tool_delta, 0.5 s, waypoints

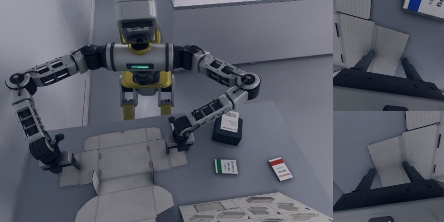R -414 869 302, 5 100 1, 98 -5 19, 80. L 61 869 393, -4 100 -1, 98 5 19, 80. Base. Camera 887, 1 82 57, 100 -1 0

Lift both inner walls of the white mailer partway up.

R500510503500500500500 L501490504500500500500
